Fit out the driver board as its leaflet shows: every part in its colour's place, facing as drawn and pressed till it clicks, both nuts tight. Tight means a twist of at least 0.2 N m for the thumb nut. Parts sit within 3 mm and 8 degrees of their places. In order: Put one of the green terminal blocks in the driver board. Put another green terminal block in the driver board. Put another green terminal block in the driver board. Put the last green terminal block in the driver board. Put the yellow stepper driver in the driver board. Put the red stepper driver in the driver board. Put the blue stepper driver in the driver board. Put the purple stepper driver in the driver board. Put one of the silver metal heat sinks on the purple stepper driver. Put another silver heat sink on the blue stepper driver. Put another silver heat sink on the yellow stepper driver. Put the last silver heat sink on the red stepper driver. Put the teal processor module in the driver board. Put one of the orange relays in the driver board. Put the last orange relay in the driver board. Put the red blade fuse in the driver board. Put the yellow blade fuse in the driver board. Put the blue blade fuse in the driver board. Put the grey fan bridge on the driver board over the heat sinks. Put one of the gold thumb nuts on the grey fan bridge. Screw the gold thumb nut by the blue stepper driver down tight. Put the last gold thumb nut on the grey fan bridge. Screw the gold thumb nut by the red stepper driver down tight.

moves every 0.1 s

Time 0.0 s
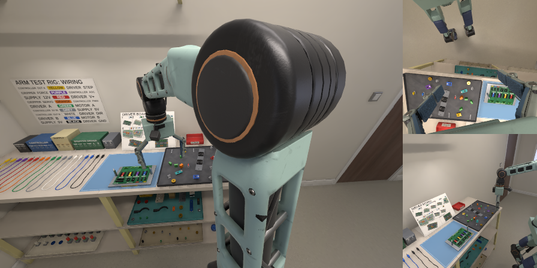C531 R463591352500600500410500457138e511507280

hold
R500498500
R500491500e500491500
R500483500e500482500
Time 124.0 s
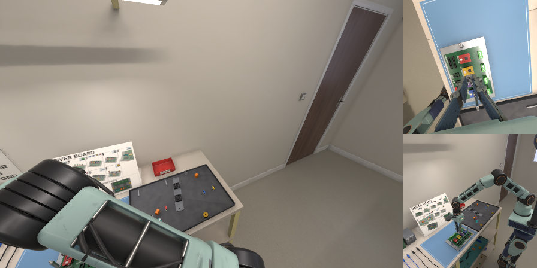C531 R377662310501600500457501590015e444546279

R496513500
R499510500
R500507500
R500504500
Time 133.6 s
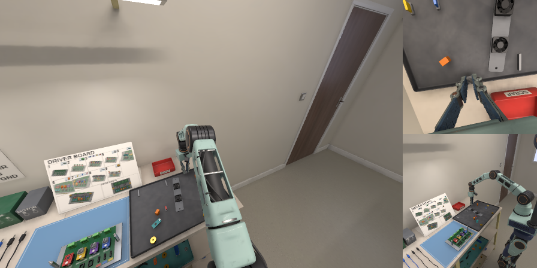C531 R472673421500600501415500448015e498561348

R487467485499496500500
R477476475499492500500
R469487466499487499500
R465494462500485499500
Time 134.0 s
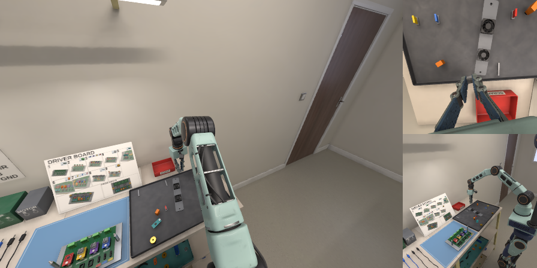C531 R463663411500600500422500437015e495550341

R464497461500486500500
R465498461499486500500
R464498461499486500500
R464499461499486500500
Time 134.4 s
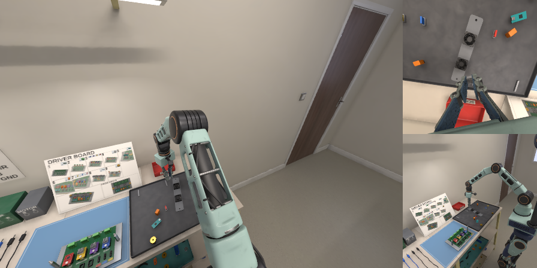C531 R447662394501600500437501422015e489543334

R464499460500486500500
R465498461500486500500
R465498461499486500500
R465498461499486500500
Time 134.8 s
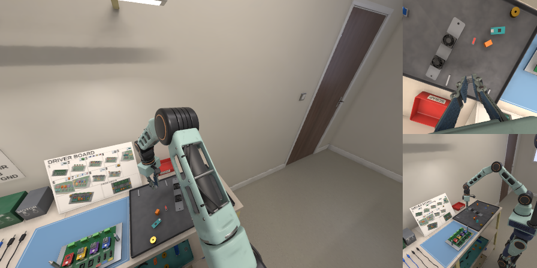C531 R432661377501600500455501410015e482539327

R464498461500486500500
R464498461500486500500
R465499462499486500500
R465499462499486501500
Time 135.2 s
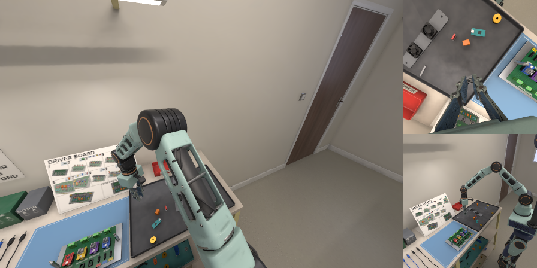C531 R416660360501600500476500403015e475538321

R464498460500486501500
R465498461500487500500
R464498461500486500500
R465499462500486500500e483508490
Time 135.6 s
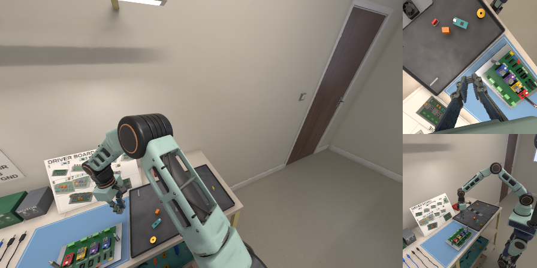C531 R400659343501600500497500400015e467539315

R465498461500486501500
R465498460500486501500
R464498461500486500500
R464499461500486500500
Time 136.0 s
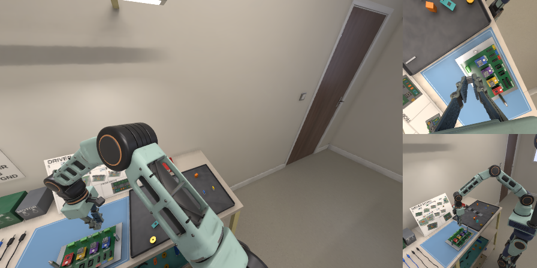C531 R385658326501600500518500402015e458543310

R464499462500486501500
R466501462500486501500
R468504465500487500500
R476511474500490500500
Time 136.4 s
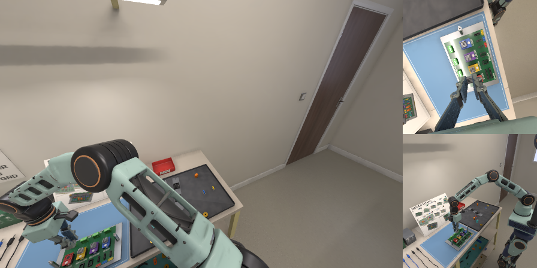C531 R370659309501600501538500408015e448551303

R486516485500495501500
R494516493
R497513497
R499510499
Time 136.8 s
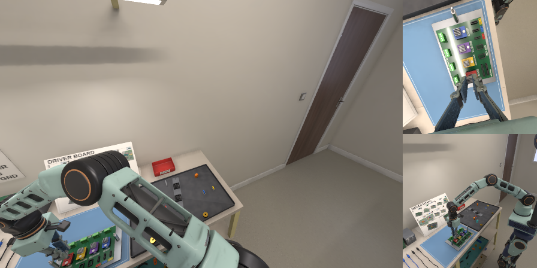C531 R366665305500600501543501409015e444556301

R500506500
R500504500
hold
hold
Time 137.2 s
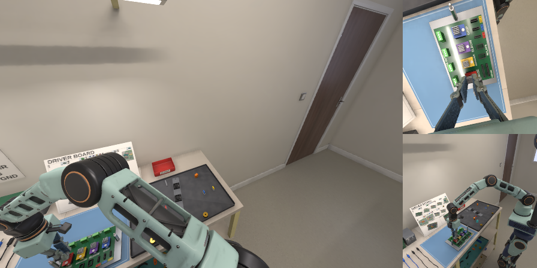C531 R366667305500600501542501409015e444557301

R500500501
hold
hold
hold
R500502500500499500500
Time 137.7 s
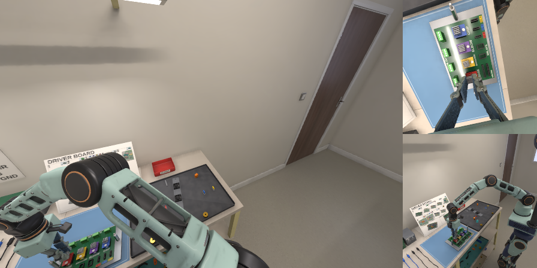C531 R365667305500600501543501409015e444557301

R500504500
R500506500
R500507500
R501505500
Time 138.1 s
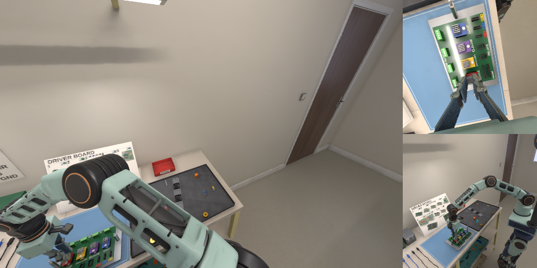C531 R366670305500600501543501410015e443559301

R502504500
R500502500
R498502499
R499504500
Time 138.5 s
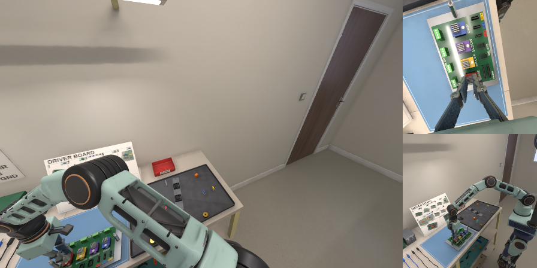C531 R365671305500600501543500410015e443559301

R501504500
R501508501
R501511501
hold
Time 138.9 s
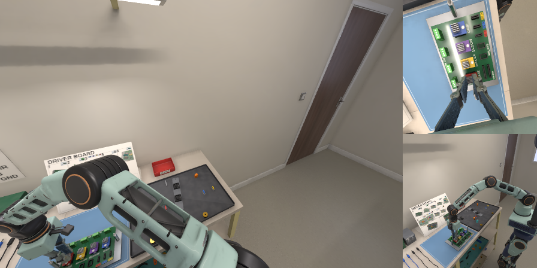C531 R365671305499600500543501410015e442559302

hold
R500504500500499499500
R500499500
R500498500
R500498500500500500500
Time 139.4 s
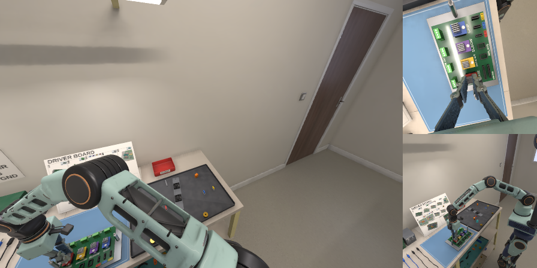C531 R366671305500600500544500410015e443559301

hold
hold
R500498500500500500510
R500498500500500500508
hold
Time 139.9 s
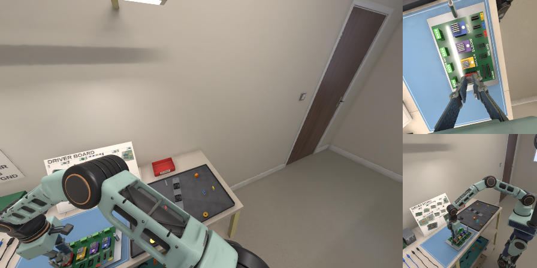C531 R365670305500600500543500410022e443559301

hold
hold
hold
R502487501
R507475503500499500500
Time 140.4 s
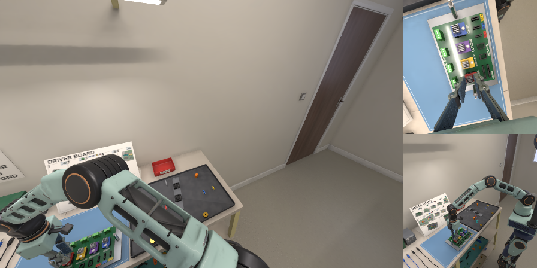C531 R366668305500600500543500410023e444558301

R521472509500497500500
R535480515500494500504
R545490520500492500500
R549499521500492499505
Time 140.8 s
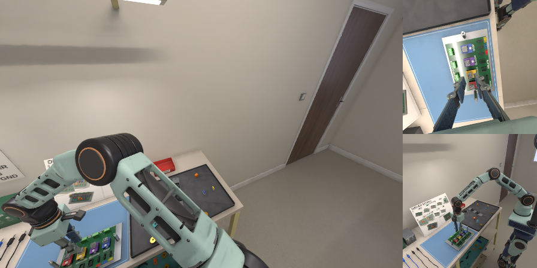C531 R379660311499600501550501414027e455544305

R550503522500492499500
R550504522499492499500
R551503523499492499500
R551503523500492499504e532485515
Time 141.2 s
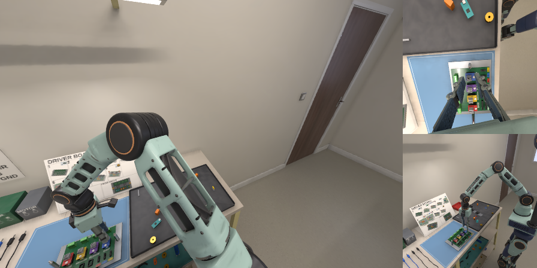C531 R401661320500600500561500421029e469535311

R550503522500492499500
R549503522500492499500
R550503522500492499500
R551504522500492499504
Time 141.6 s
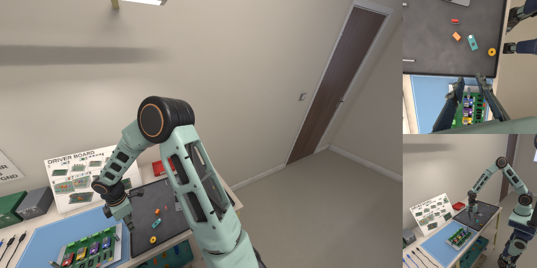C531 R423662330500600500570500429033e483529316

R550505522500492499500
R547507521500492499500
R532513514500495500500
R515518507500498500500
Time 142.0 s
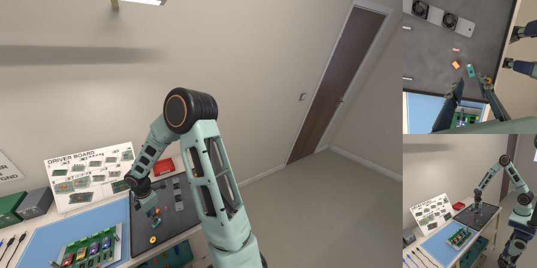C531 R442666338499600500577501436037e493527319

R505515503
R501507501500500499500
hold
hold
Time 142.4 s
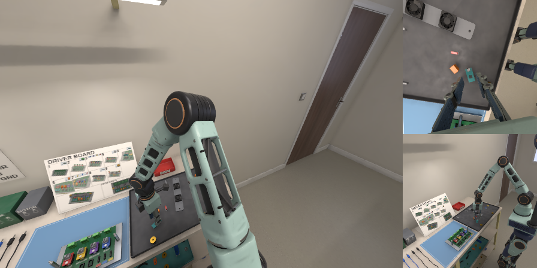C531 R443670339500600500578500437037e492529322

R500500500
hold
hold
R501509499
R501517499
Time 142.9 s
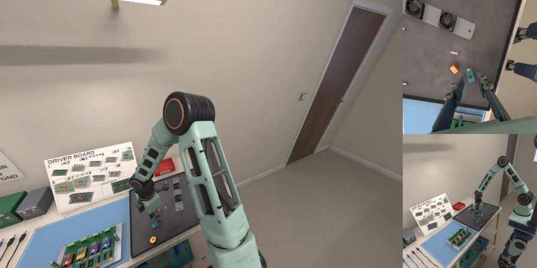C531 R443671339500600500578500437037e492530322

R500518500
R500514500
R500508500
R500503500
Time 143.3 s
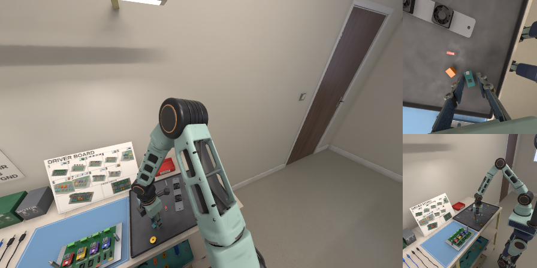C531 R444677338500600500578500437037e488533324

hold
hold
R500500500500500500463
hold
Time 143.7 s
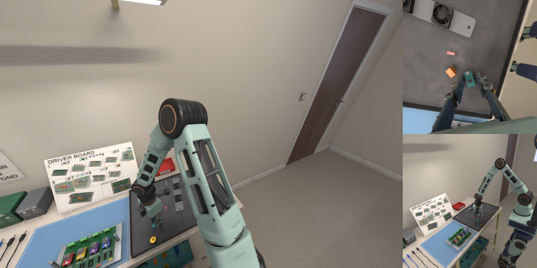C531 R444678338500600500578500437032e488533324

hold
hold
hold
hold
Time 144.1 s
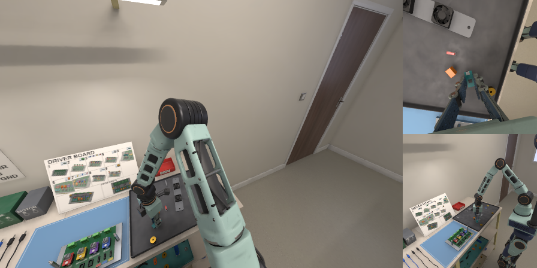C531 R444678338500600500578500437020e488533324

hold
hold
R500486500
R499472500
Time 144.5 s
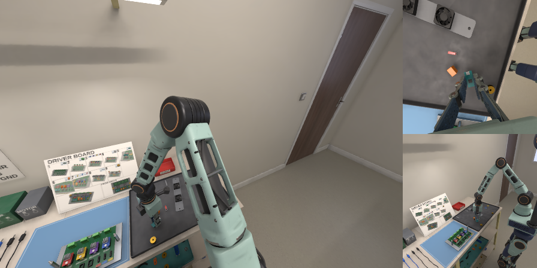C531 R444673338500600500577500437020e490532323

R496466496500502500500
R491469493499504500500
R490478494499510499500
R491488495500516499500
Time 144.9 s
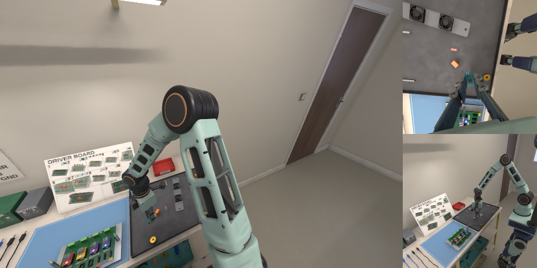C531 R441662337500600500572500431020e494525317

R490495494500518500500
R490496494500518500500
R489496493500519500500
R488498493500519500500
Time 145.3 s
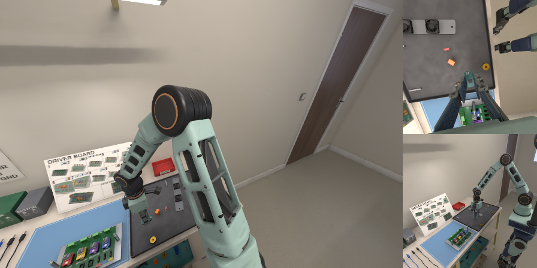C531 R435660333501600500547500412020e490524313

R487499492500519501500
R487499492500519501500
R487499491500518500500
R487500491500518500500
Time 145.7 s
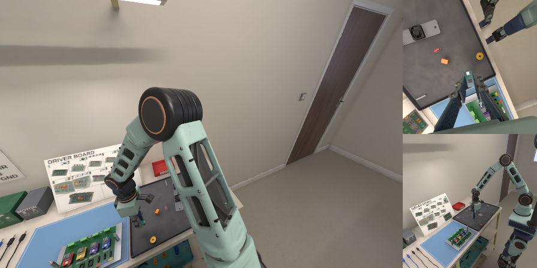C531 R430660330500600500520500402020e485524310

R487500492500519500500
R487499492500519501500
R487499491500519501500
R487499492500518500500
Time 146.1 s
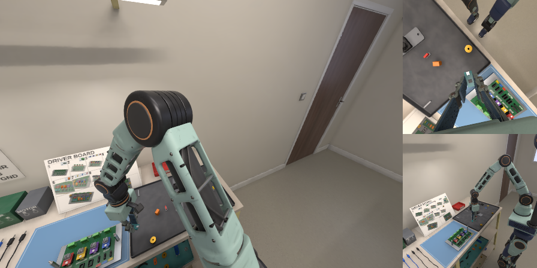C531 R424660326500600500491500400020e481524306

R487499492500518500500
R486499492500519500500
R487499492500519500500
R487499491500518500500
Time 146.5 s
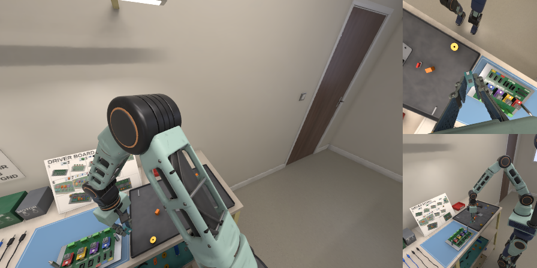C531 R418659322500600500463500407020e476525303

R487500491500518500500
R486500491500519501500
R487499492500519501500
R487499492500518500500
